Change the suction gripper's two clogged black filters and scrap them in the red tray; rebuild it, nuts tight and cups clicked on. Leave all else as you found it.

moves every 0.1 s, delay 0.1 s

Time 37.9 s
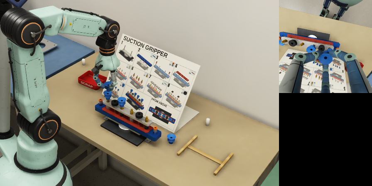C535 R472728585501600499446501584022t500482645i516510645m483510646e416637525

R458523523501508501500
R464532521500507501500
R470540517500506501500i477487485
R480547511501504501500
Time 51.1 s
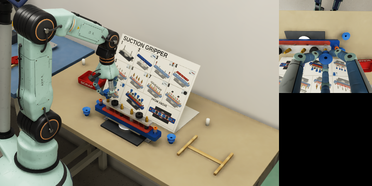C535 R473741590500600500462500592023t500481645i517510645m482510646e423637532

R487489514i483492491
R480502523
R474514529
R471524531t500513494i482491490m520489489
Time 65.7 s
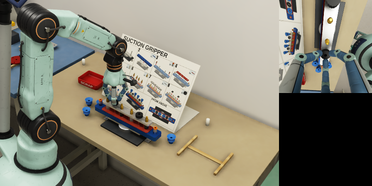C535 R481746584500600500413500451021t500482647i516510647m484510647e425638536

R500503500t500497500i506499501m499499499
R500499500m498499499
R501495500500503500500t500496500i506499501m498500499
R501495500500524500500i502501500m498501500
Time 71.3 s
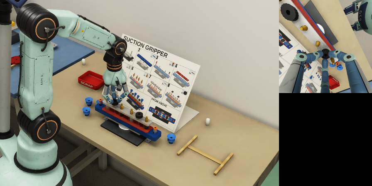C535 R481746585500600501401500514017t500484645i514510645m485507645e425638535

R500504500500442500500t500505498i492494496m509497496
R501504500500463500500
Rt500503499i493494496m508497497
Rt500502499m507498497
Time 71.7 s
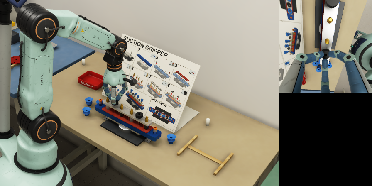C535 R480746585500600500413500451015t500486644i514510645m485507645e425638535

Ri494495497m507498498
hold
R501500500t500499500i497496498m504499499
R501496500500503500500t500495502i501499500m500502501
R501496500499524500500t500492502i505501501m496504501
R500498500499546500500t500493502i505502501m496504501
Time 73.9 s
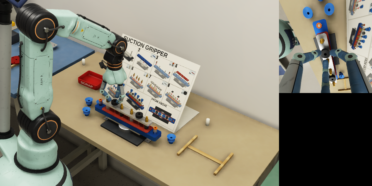C535 R481744584500600500600500504025t500480646i518510646m483510646e424638535

R500500500500559499500t500509496i488493494m511493494
R500500500500560499500t500497501i502501501m497501501
R500500500500560500500t500497501i503502502m497502502
R500500500500559500500
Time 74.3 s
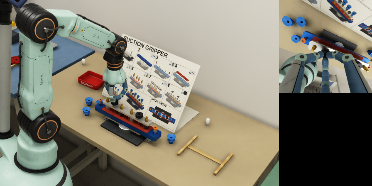C535 R481744584500600500565500424011t500485645i511506644m489506644e424638535

R500500500499559500500m497502502
R500500500499559500500
R500502500500560500500
R500503500500556500500
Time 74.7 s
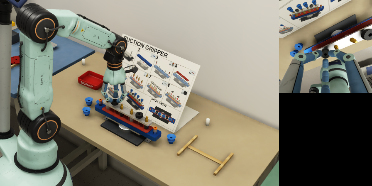C535 R481745585500600500470500404020t500481646i515509647m484509647e425638535

R500505500499535500500
R500506500500509500500
R500505500500477500500
R500504500500452500500t500500501
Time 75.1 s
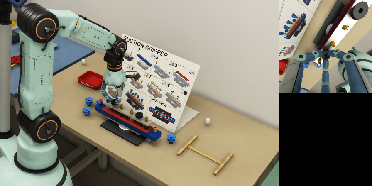C535 R481746584500600500448500415020t500481646i515509646m484509646e425638536

R500504500500441500500i501500501
R500504500501440500500
R500504500501439500500t500501500i502500501m500502501
R500504500500438500500
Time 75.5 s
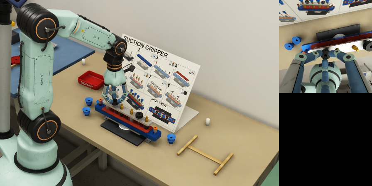C535 R481746584500600500539500408021t500481647i515510646m484508646e425638536

R500504500500438500500m500503502
R500504500501438500500
R501504500501439501500i502499501m500504502
R501504500500440500500i502499500
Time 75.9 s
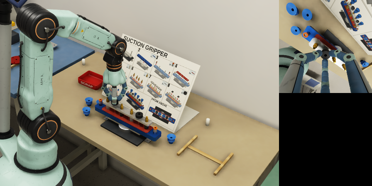C535 R480745584500600500593500464021t500481647i516510647m484508646e425638535

R501504500500439500500
R500504500501439500500i501499500m499505502
R500504501501439501500i500499500
R500504501500438500500t500502499
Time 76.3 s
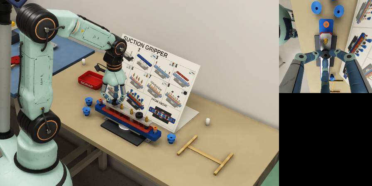C535 R481745584500600500587499550021t500481647i518509647m485508646e425638535

R501504501500439500500i499499500m499505502
R500503501500440501500
R500503501500438501500m498505502
R500503501501439500500i498499499
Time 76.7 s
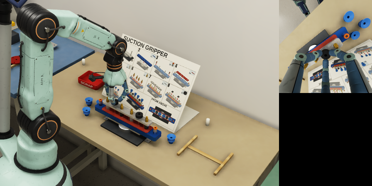C535 R481746584500600500514500599023t500481647i517509647m483511648e425638536

R500503500501439500500m501501500
R500503500500439500500
R500502501500439500500m502498499
R500502501501439500500i498498500
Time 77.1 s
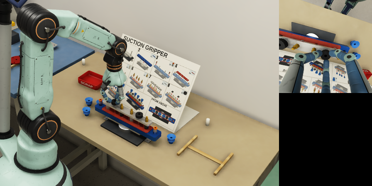C535 R481746584500600500432500573024t500481646i517510647m482513648e425638536

R500502501501439500500i498497500m503497498
R500502501500439500500m503497498
R500502501500438500500m504496498
R500502500500442501500m504496498
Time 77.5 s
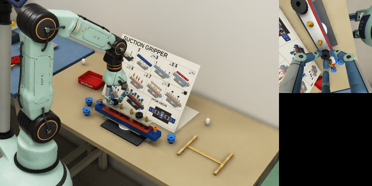C535 R481746584500600500400500492024t500481647i516510647m482512648e425638536

R500502500501463501500i498496499m504496498
R500502501501487500500m505496498
Rt500503500m505495497
R500502501500499500500m506495497
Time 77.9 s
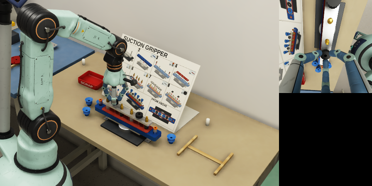C535 R481746584500600500413500451024t500481647i516510647m482511648e425638536

Rt500500499i501498499m503496497
R500498500t500499499i502498498m502497497
R500494500500503500500t500499499
R500495500500524500500t500499499i502499499
R500498500500547500500t500498500i501502501m498502501
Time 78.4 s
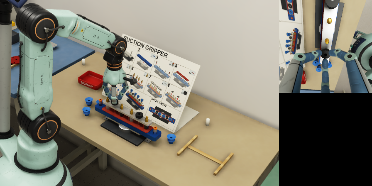C535 R481744584500600500410500457023t500480646i518508645m484508645e424638535

R500500500500558500500m497503502
R500500500499559500500i500502501
R500500500499560500500
R500500500500560500500
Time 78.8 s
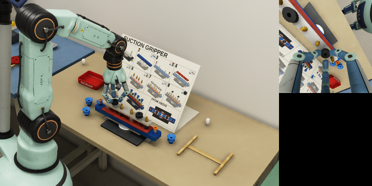C535 R481744584500600500408500539027t500478646i519511646m482511646e424638535

R500500500500560500500
R500500500499559500500
R500500500499560500500
R500500500500560500500
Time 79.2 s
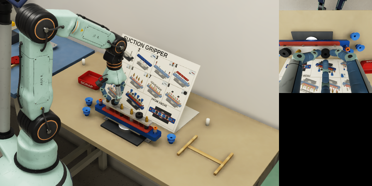C535 R481744584500600500484500599027t500478646i519511646m482511646e424638535

R500500500500560500500
R500500500500560500500
R501500501500560500500
R500500500500560500500
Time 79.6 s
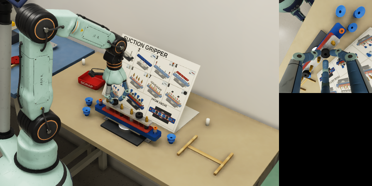C535 R481744584500600500559500581027t500478646i519511646m482511646e424638535

R500500500499559500500
R500500500499559500500t500503500i497498500m502498500
R500500500500559500500t500508497i489494495m511494495
R500500500500560500500t500503500i498499500m502499500
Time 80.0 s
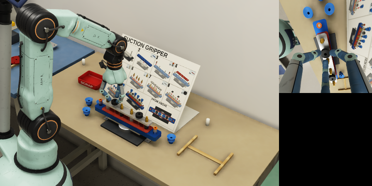C535 R481744584500600500600500493021t500481646i516509646m484509646e424638535

R500500500500560500500t500509496i487493494m512493494
R500500500499560500500t500497502i503502502m497502502
R500500500499560500500t500507497i491495495m509495495
R500500500500560499500t500495503i507504504m493504504
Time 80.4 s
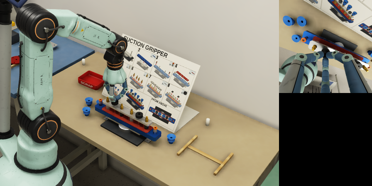C535 R481744584500600500565500424010t500485645i510506644m489506644e425638535

R500500500500560499500t500497502i506503503
R500500500499560500500
R500501500499560500500
R500503500500555500500
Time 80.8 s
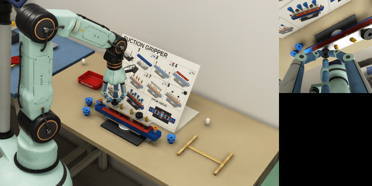C535 R481744584500600500482500402020t500482647i515509647m484509647e424638535

R500505500500536500500
R500506500500509500500
R500505500500477500500
R499504500500452500500
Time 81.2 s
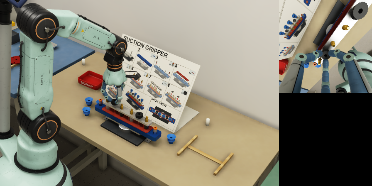C535 R481745585500600501448501415021t500482647i516509646m484509647e425638535

R499504500500441500500
R500504500500439500500m501500500
R500504499500439500500t500499500
R500504499500439500500
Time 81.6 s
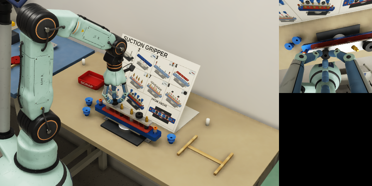C535 R481745585500600500530500404021t500482647i516509646m483509647e425638535

R500503500500439500500
R500503500500439501500
R500504500500438501500m502501500
R500504500500439500500
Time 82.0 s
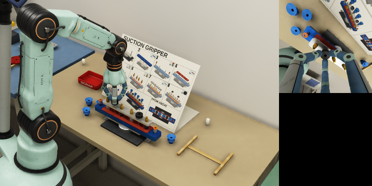C535 R481745585500600500593500463021t500481646i516509646m483508646e425638536

R500503499501439500500t500501500m502502500
R500503499501438500500
R500504500500439500500m502502500
R501503500500439500500
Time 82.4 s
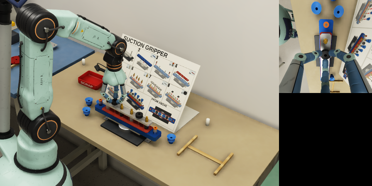C535 R480745584500600501587499550021t500481646i517509647m484509646e425638535

R501503500500439500500
R501504500500438500500
R500504501500438500500
R500503501500438500500t500501501i499501500
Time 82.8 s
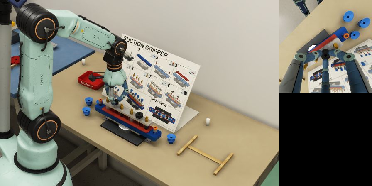C535 R481745584500600500515500599022t500481646i517509647m484509646e425638535

R500503500500438500500m501501501
R500503500500439501500
R500504501500439501500
R500504501500439500500i499500500
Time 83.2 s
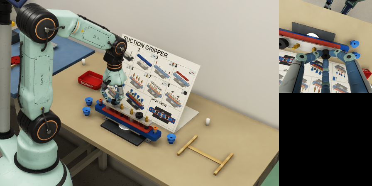C535 R481745584500600500432500573022t500482647i517510647m484510647e425638535

R499504500501439500500i498500500
R499504500500439501500i498499500
R499504500500439500500t500500499
R499504500500442500500i498499499
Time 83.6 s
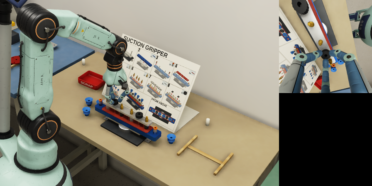C535 R481745584500600500400500492022t500482647i517510647m484510647e425638535

R499504500500464500500
R500503500500487501500i498499499
Rm502500500
Rt500501500i498498499
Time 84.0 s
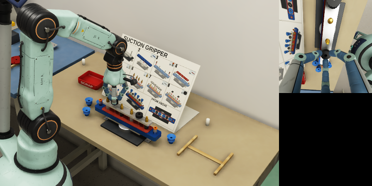C535 R481745585500600500413500451022t500481646i517510647m484510647e425638536

Rt500494500i503502499m496504499
R500499500t500493500i505502499m495504499
R500495500500502500500t500493500i505503500m494505500
R500495500500517499500t500497500m496502500
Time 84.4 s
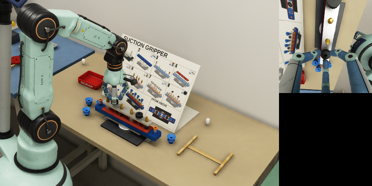C535 R481745585500600500413500451030t500476646i519511646m481512646e425638536

R500499499500534499500t500500501m498500500
R500501500499542500500t500501500m500499500
R500502500499540501500
R500506500500524500500
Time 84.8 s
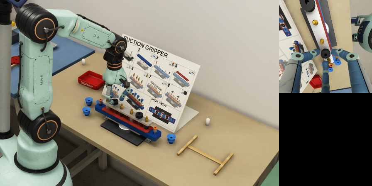C535 R481744584500600500400500498035t500475647i522513646m478513646e424638535

R500509500500509500500
R499507500
R500503500t500505500i496498500m503498500
R500501500
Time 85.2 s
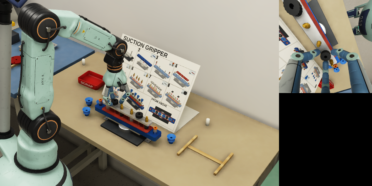C535 R481747584500600500401500513034t500475646i522513646m479513646e426638536

Rt500505500m503498500
Rt500503500i497498500m504498500
Rt500503499i497498499m503498499
Rt500508496i491494495m509495495
Rt500512494i485491492m515491492
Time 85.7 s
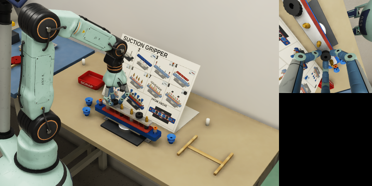C535 R481747584500600500401500513026t500480647i518511647m482511647e426638536

Rt500512494i485491492
hold
R500499500
R500498500
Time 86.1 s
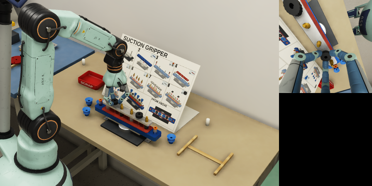C535 R481747584500600500401500513023t500481646i517510646m483510645e426638536

hold
hold
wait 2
R500489498
R501479495500501500500
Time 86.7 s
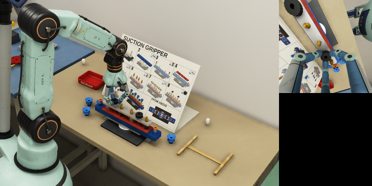C535 R481747584500600500401500513023t500481646i517510646m483510645e426638536

R503479484500504500500
R507484471500507500500
R509496459500510500500
R511508452500512500500
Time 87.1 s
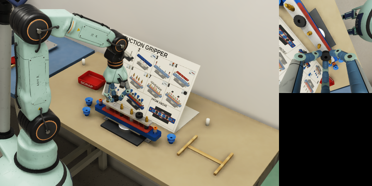C535 R482739577500600500402500518023t500481646i517510646m483510645e419637532

R511520451499513500500
R510529455499512500500
R509537461499510500500
R508544466499508499500
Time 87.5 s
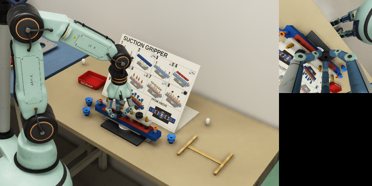C535 R486746557500600501407499536023t500481646i517510646m483510645e416637535

R506549475499506499500
R503549483499504500500
R502541490499503500500
R501530496
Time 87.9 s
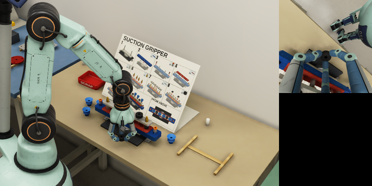C535 R489766546499600501410499544023t500481646i517510646m483510645e431639540

R500516499i485491492m514493493
hold
hold
hold
